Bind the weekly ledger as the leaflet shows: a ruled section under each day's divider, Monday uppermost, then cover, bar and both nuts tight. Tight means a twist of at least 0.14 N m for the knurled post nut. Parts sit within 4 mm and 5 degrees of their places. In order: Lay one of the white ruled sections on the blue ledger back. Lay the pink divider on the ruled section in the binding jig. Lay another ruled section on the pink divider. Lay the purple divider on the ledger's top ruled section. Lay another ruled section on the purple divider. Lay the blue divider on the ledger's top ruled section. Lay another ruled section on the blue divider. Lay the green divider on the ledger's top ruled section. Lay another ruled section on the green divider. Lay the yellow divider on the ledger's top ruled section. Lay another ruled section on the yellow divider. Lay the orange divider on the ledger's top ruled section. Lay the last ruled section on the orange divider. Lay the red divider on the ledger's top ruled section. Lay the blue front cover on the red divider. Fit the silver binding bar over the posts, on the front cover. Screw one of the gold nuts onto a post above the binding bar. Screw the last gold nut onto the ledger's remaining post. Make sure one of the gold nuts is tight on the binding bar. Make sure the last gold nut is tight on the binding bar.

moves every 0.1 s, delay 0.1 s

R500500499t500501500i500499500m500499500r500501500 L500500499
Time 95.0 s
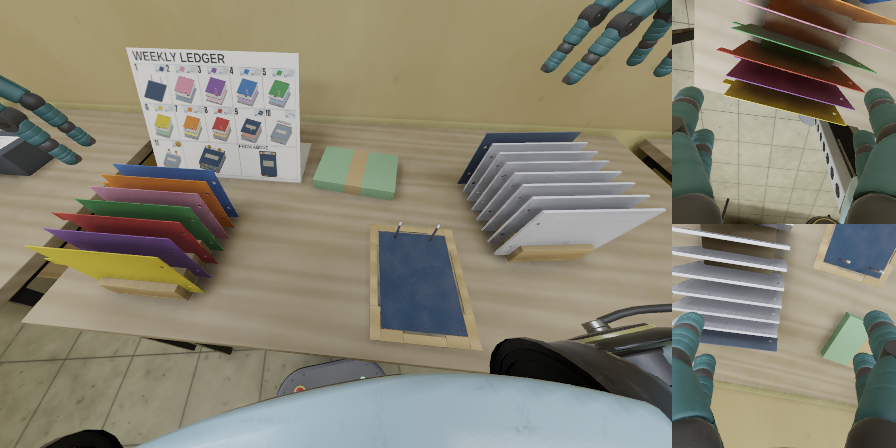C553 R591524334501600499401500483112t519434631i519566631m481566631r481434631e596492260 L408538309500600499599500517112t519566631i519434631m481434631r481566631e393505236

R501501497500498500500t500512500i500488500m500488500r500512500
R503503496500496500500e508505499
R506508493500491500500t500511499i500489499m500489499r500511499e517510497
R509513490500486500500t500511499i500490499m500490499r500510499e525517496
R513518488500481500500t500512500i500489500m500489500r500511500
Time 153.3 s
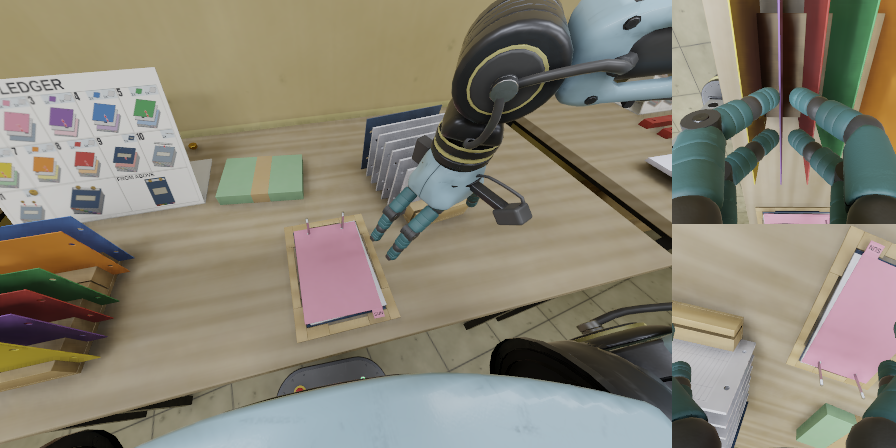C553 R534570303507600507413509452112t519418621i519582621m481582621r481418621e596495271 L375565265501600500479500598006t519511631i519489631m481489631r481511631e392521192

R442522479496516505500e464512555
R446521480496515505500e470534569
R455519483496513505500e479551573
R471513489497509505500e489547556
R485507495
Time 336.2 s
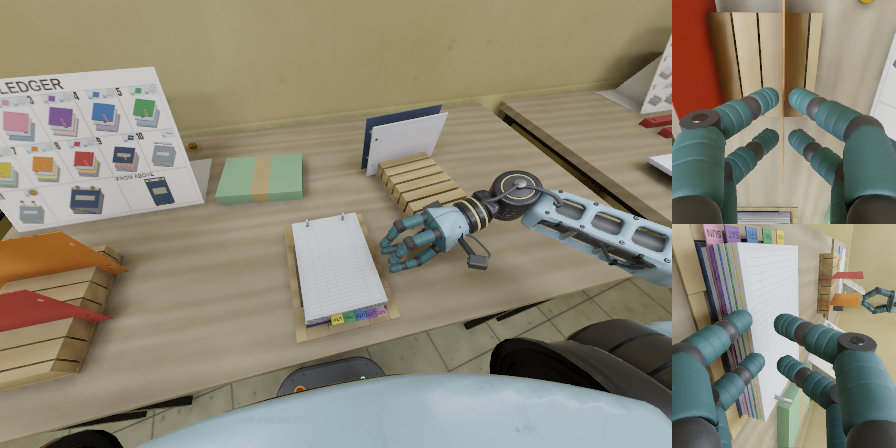C553 R530588302412538473462408495014t519471632i519501627m481502627r481475632e627560258 L369565296501600500479500598007t518511631i519489631m481488631r481511631e383519221

Rt499502499
hold
hold
R502492499
R504484500
R507472502501499500500
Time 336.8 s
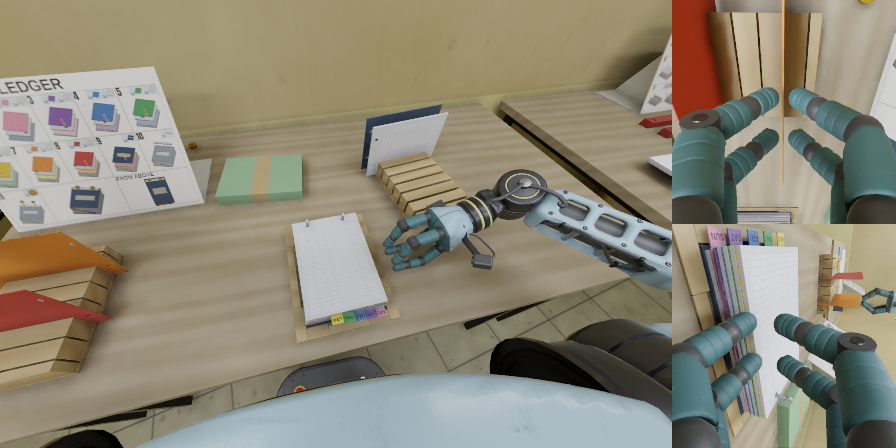C553 R531586302412538473462408496012t518473631i519501627m481502627r481474632e628561257 L369565296500600500479500598007t518511631i519489631m481488631r481511631e383519221

R509465505503497499500
R510465509506494497500
R511469514510491495500
R511476517513488494500
R511480520516486493500
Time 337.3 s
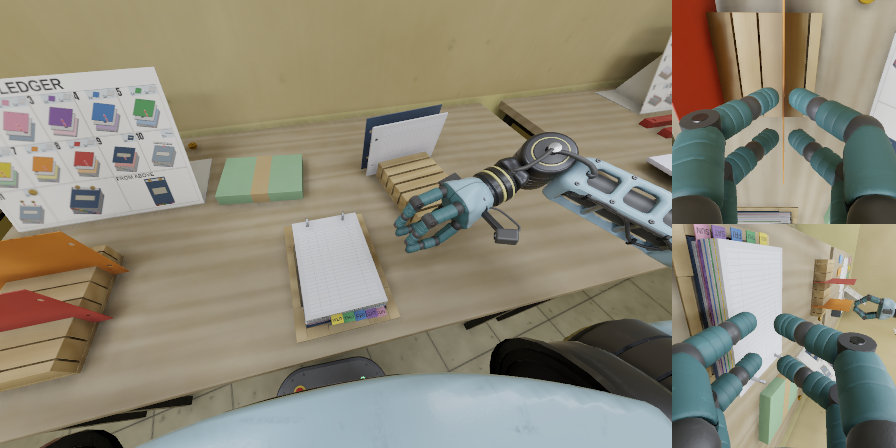C553 R535574306416545469458411484012t518473631i519501627m481502627r481474632e627555262 L369565296500600500479500598007t518511631i519489631m481488631r481511631e383519221

R511484520517485493500
R510485520517485492500
R510486520517485492500
R510486520517486492500
R511485519517485492500
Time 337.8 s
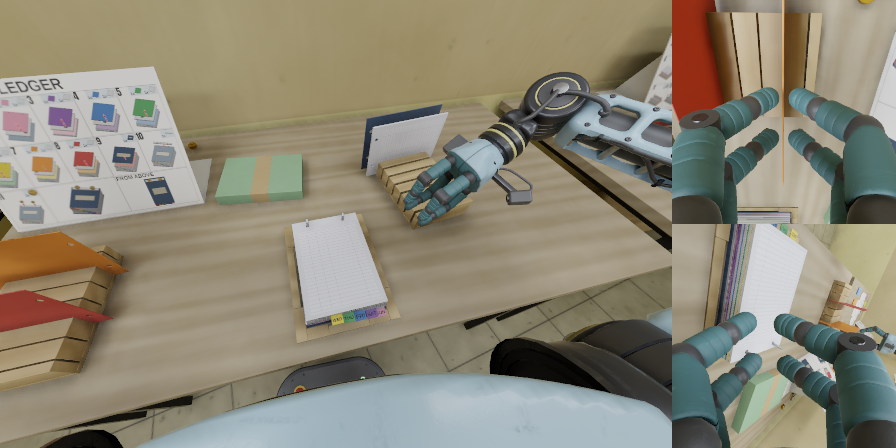C553 R539569314429561465455422456012t518473631i519501627m481502627r481474632e624538271 L369565295500600500479500598007t518511631i519489631m481488631r481511631e383519221

R511486519517485492500
R511486519517485492500
R511486519517486492500
R512485520517486492500
R512485520517485492500
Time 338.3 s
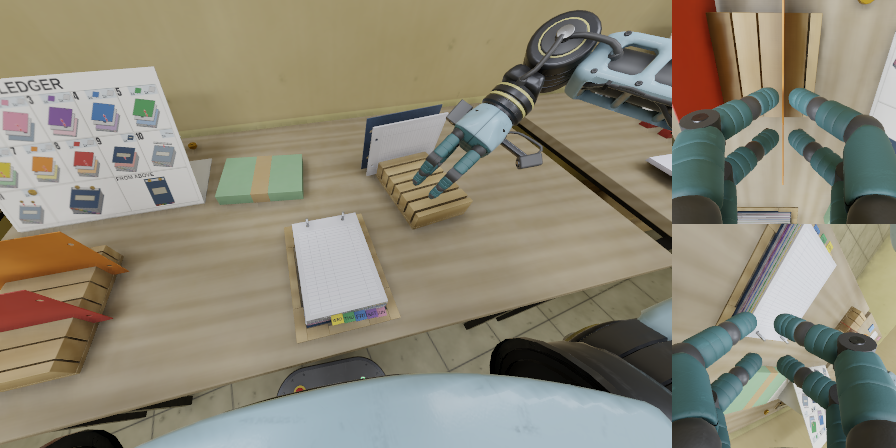C553 R544563323443576468459440431012t518473631i519501627m481502627r481474632e619527276 L369565295500600500479500598007t518511631i519489631m481488631r481511631e383519221

R512485520517485492500
R511486519517485492500
R510488520517486492500
R509490523517486492500
R507493529517486492500
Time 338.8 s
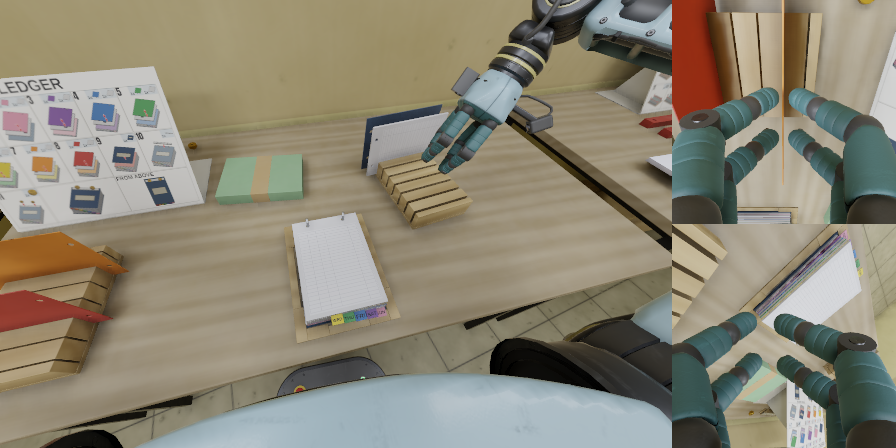C553 R548558331458588477470462412012t518473631i519501627m481502627r481474632e613519280 L369565295500600500479500598007t518511631i519489631m481488631r481511631e383519221

R506497534517485492500
R504500538517485492500
R503501540518485492500
R503502540518486492500
R503503540518486492500e482495516
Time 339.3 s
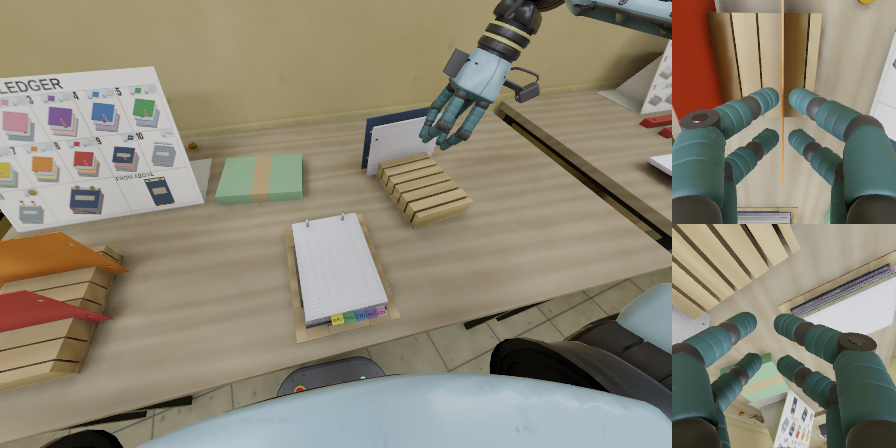C553 R550557346471595490487486402012t518473631i519501627m481502627r481474632e605514286 L369565295500600500479500598007t518511631i519489631m481488631r481511631e383519221

R503503539518486492500
R502503539518485492500
R501503539518485492500
R501503540518486492500
R502502540518486492500
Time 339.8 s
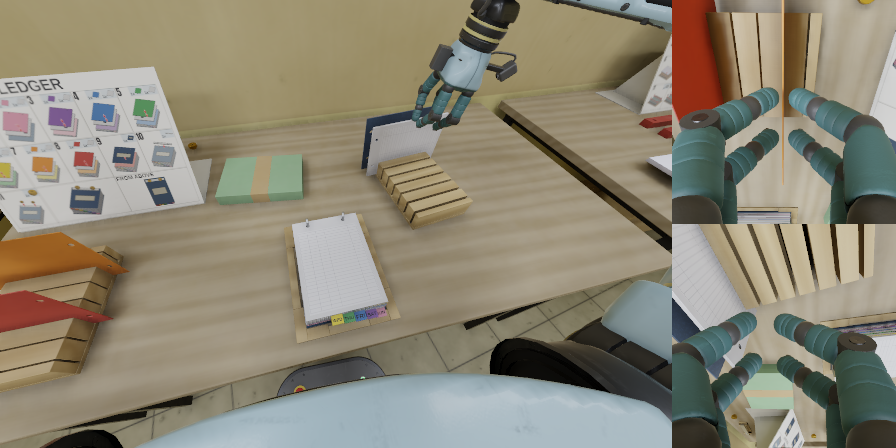C553 R551559363482598508507510401012t518473631i519501627m481502627r481474632e598512291 L369565295500600500479500598007t518511631i519489631m481488631r481511631e383519221

R502502540518486492500
R502504539517486492500
R502507536516487493500
R502511528513490494500
R502516520510493496500
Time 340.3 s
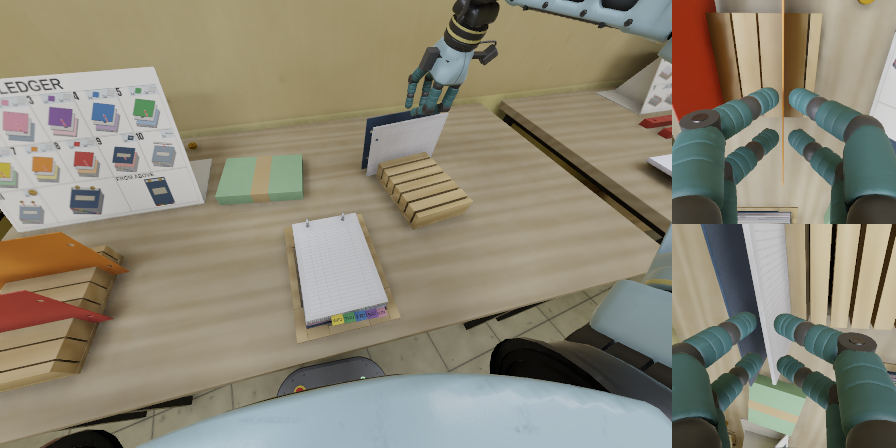C553 R551561378489596526527528408012t518473631i519501627m481502627r481474632e593513295 L369565295500600500479500598007t518511631i519489631m481488631r481511631e383519220

R501516511e502509505
R501515504
R501510501
hold
hold
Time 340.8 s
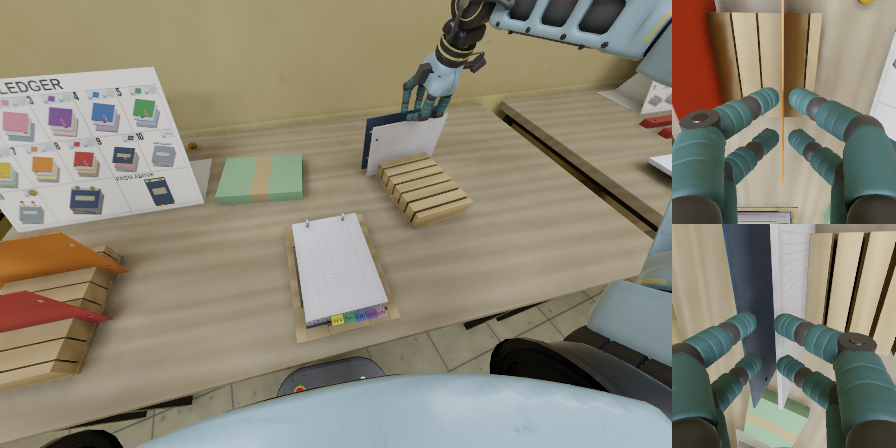C553 R551566381490595531531532410012t518473631i519501627m481502627r481474632e594515297 L369565295500600500479500598007t518511631i519489631m481488631r481511631e383519220

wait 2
L501501498
L501503498
L501506498
L501510499
L501513499
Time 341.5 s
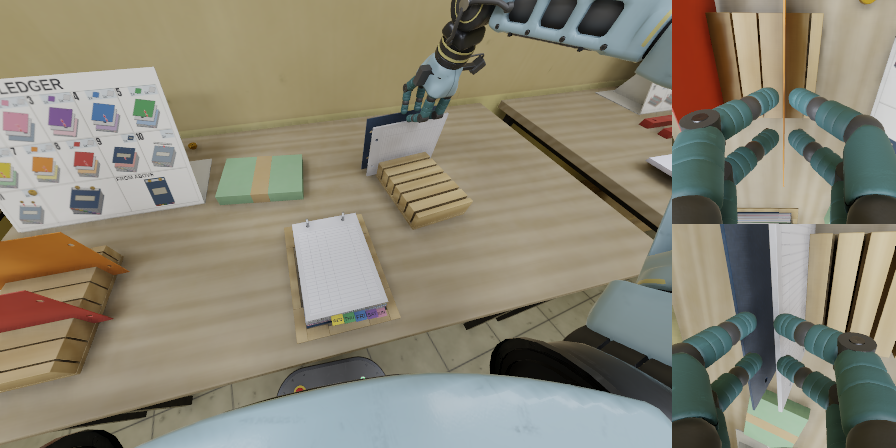C553 R552566381490595531531532410012t518473631i519501627m481502627r481474632e594515297 L369566295501600500479500598007t518511631i519489631m481488631r481511631e382520220

L501514499
L501513498
L501510499
L501506499
hold
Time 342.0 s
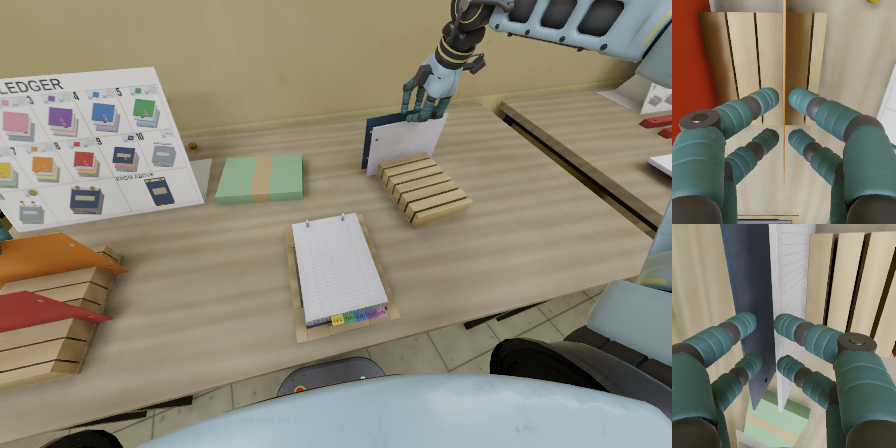C553 R552566381490595531531532410012t518473631i519501627m481502627r481474632e594515297 L369571295501600500479500598007t518511631i519489631m481488631r481511631e382522220

hold
hold
Lt500495500i500504500m500505500r500496500
hold
Lt500495500i500504500m500505500r500496500
Lt500498500i500504500m500505500r500496500
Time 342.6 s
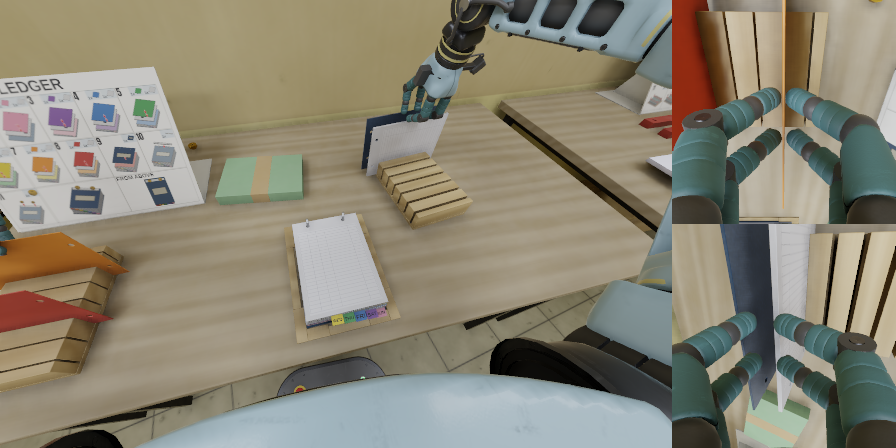C553 R552566381490595531531532410012t518473631i519501627m481502627r481474632e594515297 L369572295501600500479500598000t518507631i519491631m481492631r481509631e382522220

Lt500496498i500505498m500507497r500495498
Lt500487493i500519490m500520489r500482490
Lt500479487i500530480m500531478r500470480
Lt500477485i500533476m500534474r500468476
Li500532477m500533475
Lt500478486r500469477
hold
L501498499
L501495499
L501488499
L501479499
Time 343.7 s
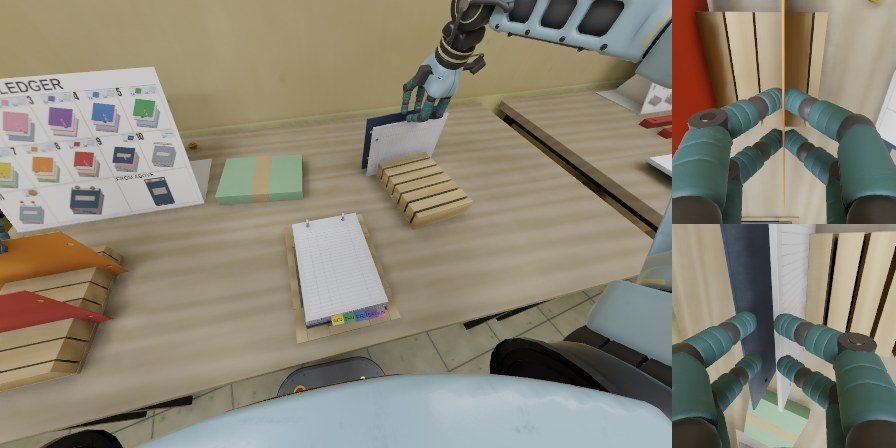C553 R552566381490595531531532410012t518473631i519501627m481502627r481474632e594515297 L369571295500600500479500598000t518505630i519494630m481494631r481506630e382522220

L502471500
L504464500
L512461501
L524462504
L538464507
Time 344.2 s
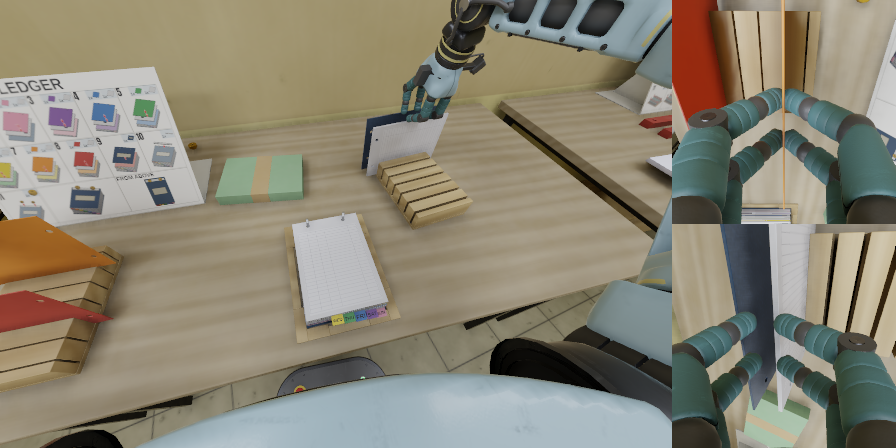C553 R552566381490595531531532410012t518473631i519501627m481502627r481474632e594515297 L371559296500600500479500598000t518505630i519494630m481495631r481506630e385515221

L550468509
L558470510
L562471511
L563473511500500499500
L563478512499499498500
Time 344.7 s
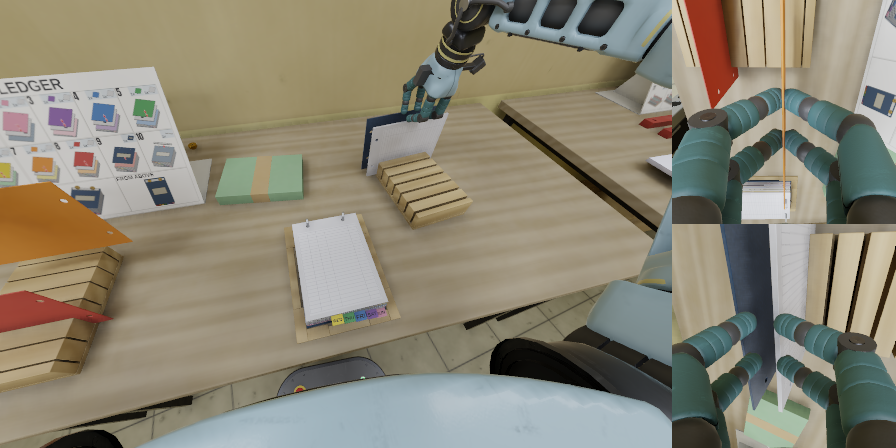C553 R552566381490595531531532410012t518473631i519501627m481502627r481474632e594515297 L390547300500600500479500598000t518505630i519494630m481495631r481506630e392505225

L564484512499498497500
L565491513498497496500e518484523
L565495513497496495500e511492527
L562497512497495494500t500479487i500532476e507498530
L554499510496494492500e504500529
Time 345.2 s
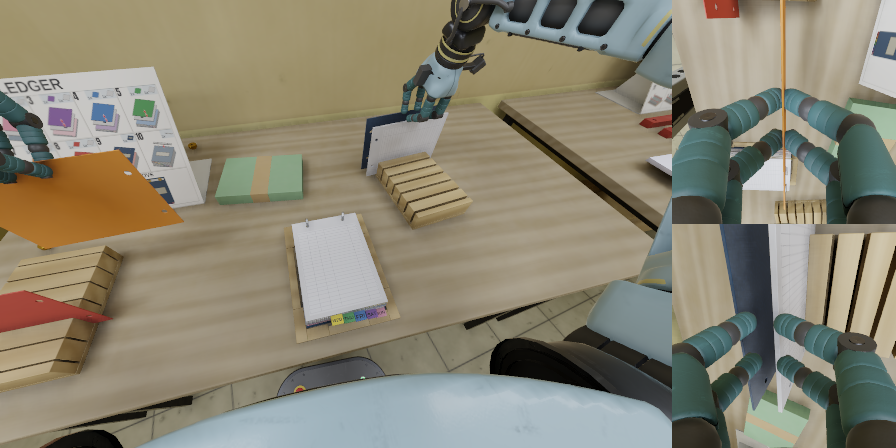C553 R551566381490595531531532410012t518473631i519501627m481502627r481474632e594515297 L416541305503600497476503597000t518505630i519494630m481495631r481506630e399498234

L544502506494492490500e501504525
L534505502493490488500
R500499498 L527507499492488486500
L523508498491487485500
L521508497491486485500e494508510
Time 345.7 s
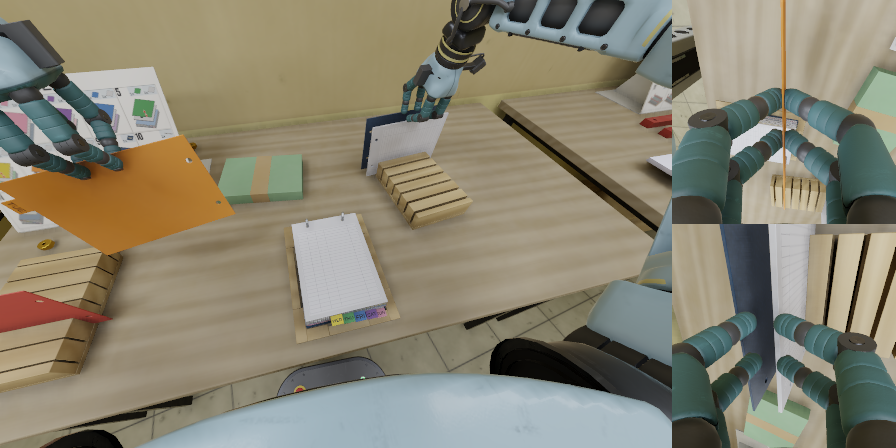C553 R552566381490595531531532410012t518473631i519501627m481502627r481474632e594515296 L432543307517598490466516593000t518505630i519494630m481495631r481506630e399499241

L521508496490486486500
L520508496490486486500
L520508496490487486500
L520508496490487486500
L520509496490487486500
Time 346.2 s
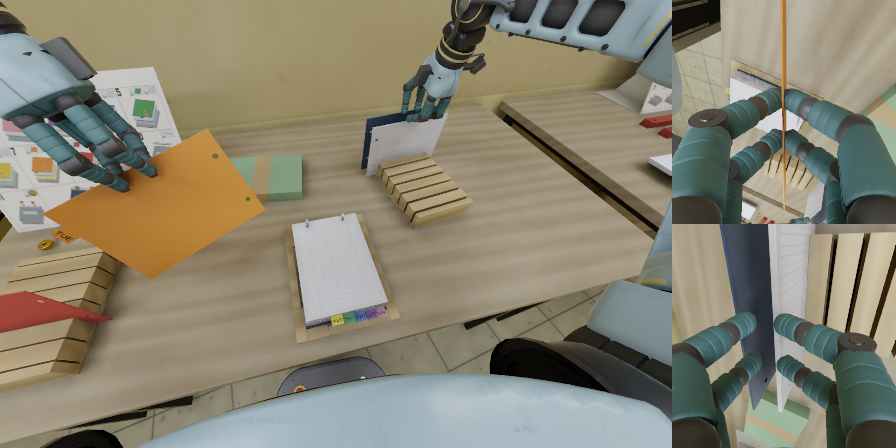C553 R552566381490595531531532410012t518473631i519501627m481502627r481474632e594515296 L441546305537591482454535581000t518505630i519494630m481495631r481506630e397502243

L520509496491487486500
L520509497491487486500
L519509497491487486500
L520509497490487486500
L520508496490486486500
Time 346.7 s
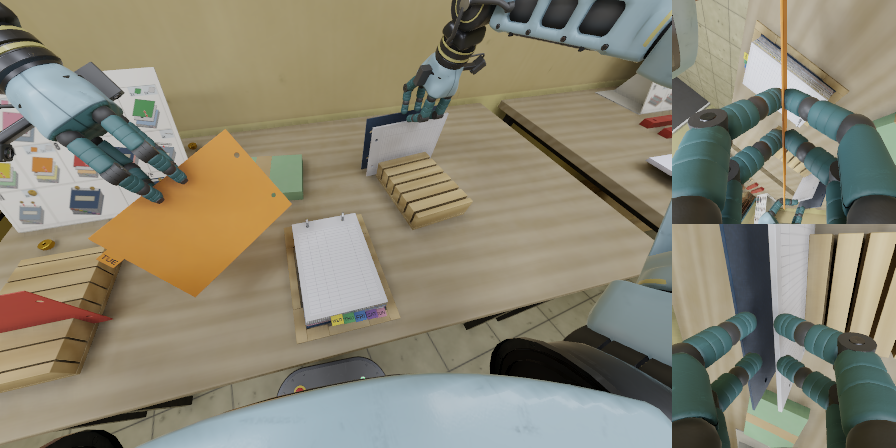C553 R552566381490595531531532410012t518473631i519501627m481502627r481474632e594515296 L449549304557580479449554567000t518505630i519494630m481495631r481506630e394506244

L520508496490486486500
L520508495490486486500
L520509496491487486500
L520509496491487486500
L520509496491487486500
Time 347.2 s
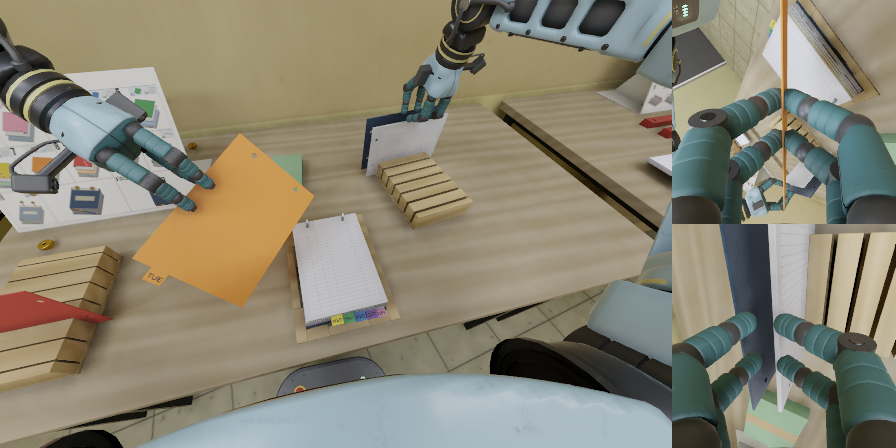C553 R552566381490595531531532410012t518473631i519501627m481502627r481474632e594515296 L458553303574564481450572549000t518505630i519494630m481495631r481506630e390510243

L520509495490487486500
L520511495490486487500
L521515496490486487500
L521518496490486487500
L521520496491486487500
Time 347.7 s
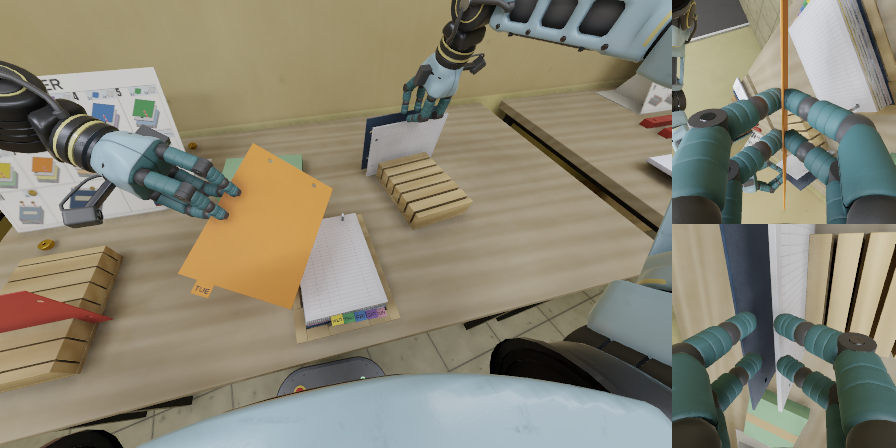C553 R552566381490595531531532410012t518473631i519501627m481502627r481474632e594515296 L467557302587547488457586529000t518505630i519494630m481495631r481506630e386516241

L520522496490486488500
L520523496490486488500
L520523496490486488500t500480488m500533475r500469478
L520522495490485488500
L520522495490485488500
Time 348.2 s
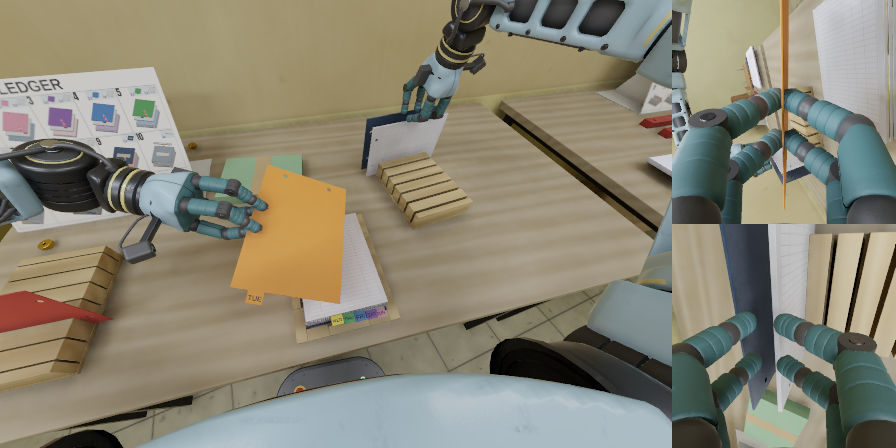C553 R552566381490595531531532410012t518473631i519501627m481502627r481474632e594515296 L475565301595531500469595509000t518505630i519494630m481495631r481506630e382524242

L520521495491485488500
L519522495491486488500
L519523495491487488500
L517526495492488489500e496530510
L514528495494491489500
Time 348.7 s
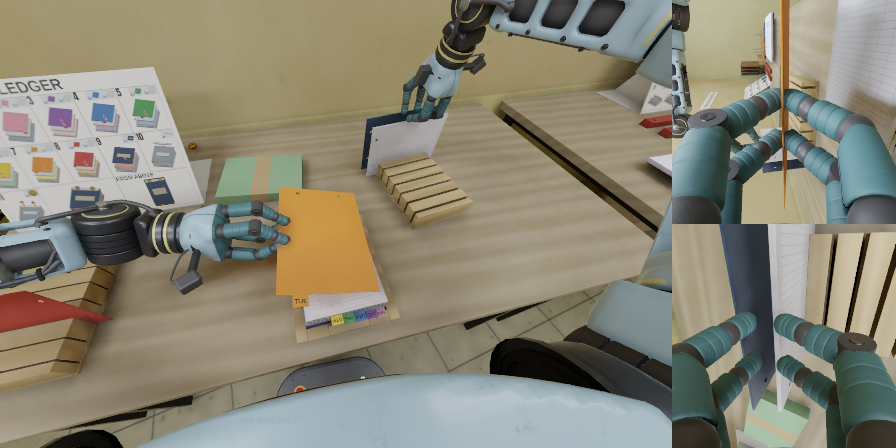C553 R552566381490595531531532410012t518473631i519501627m481502627r481474632e594515297 L483573300598516516485599492000t518505630i519494630m481495631r481506630e379535244

L509527496497494491500e500523514
L505523497499497492500
L502516498
hold
hold
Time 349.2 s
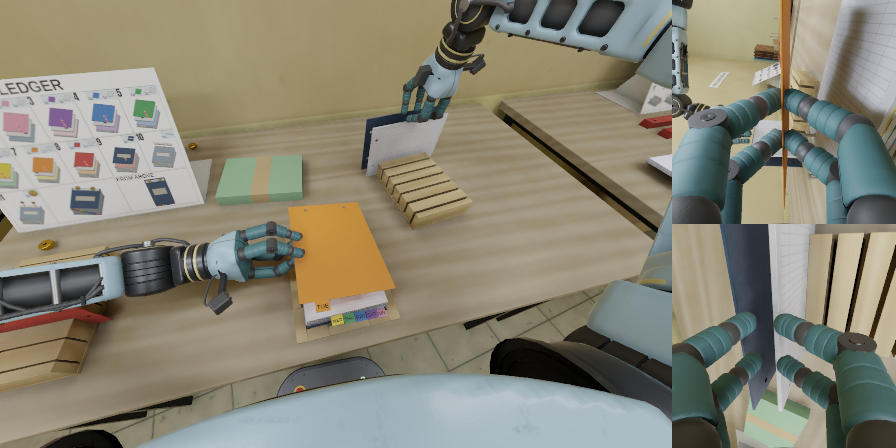C553 R552566381490595531531532410012t518473631i519501627m481502627r481474632e594515296 L486583300597505522497599487000t518505630i519494630m481495631r481506630e380542249

hold
hold
hold
Le503493505
Le507484511
Le512474517
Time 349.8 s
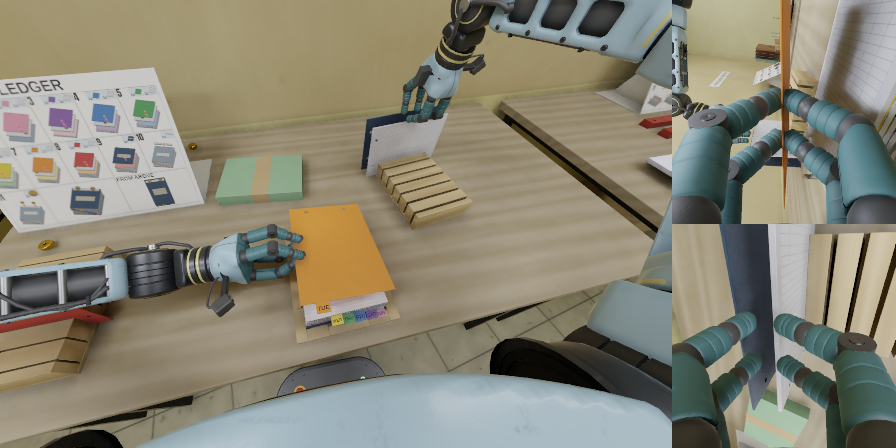C553 R552566381490595531531532410012t518473631i519501627m481502627r481474632e594515296 L486583300597505522498599487000t518505630i519494630m481495631r481506630e380540250

Le516467521
Le520464523
Li500533475m500533474e518471519
hold
hold
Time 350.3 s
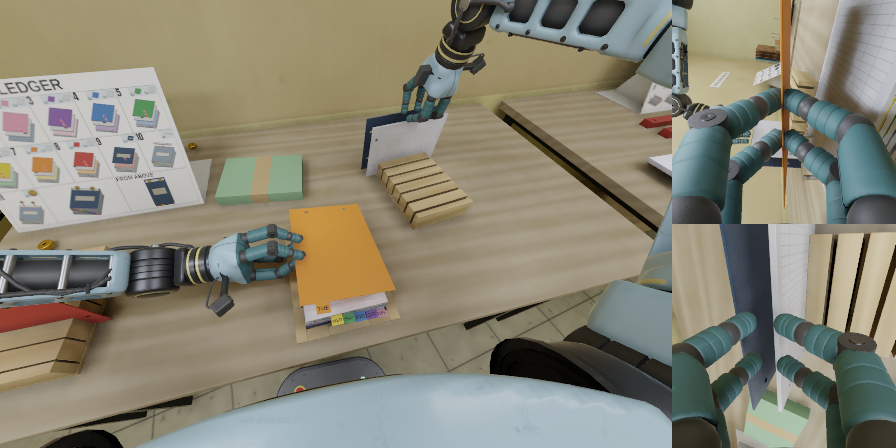C553 R552566381490595531531532410012t518473631i519501627m481502627r481474632e594515296 L486583299597505522498599487000t518505630i519494630m481495631r481506630e386528257

hold
hold
hold
L500503499501499498500
L499507499502499497500
L498511499502499496500
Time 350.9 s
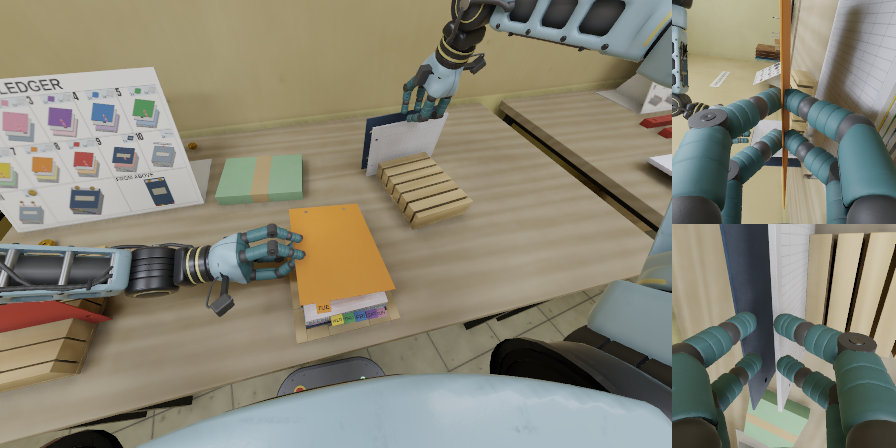C553 R552566381490595531531532410012t518473631i519501627m481502627r481474632e594515296 L486583300597504522498599488000t518505630i519494630m481495630r481506630e386529258

L498513499502500496500
hold
hold
L500501499
hold
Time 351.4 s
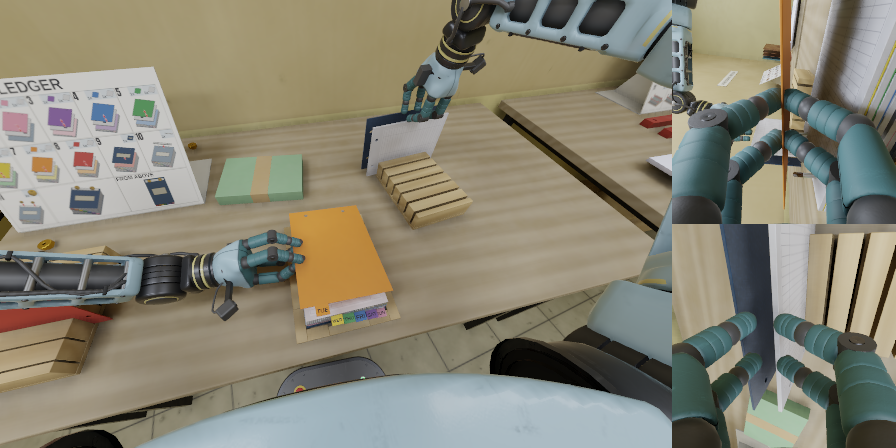C553 R552566381490595531531532410012t518473631i519501627m481502627r481474632e594515296 L486587300597500523503599489000t518505630i519494630m481495630r481506630e386533260

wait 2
L501500500
hold
L501501500
L500502499499500500500t500481489
L500503499
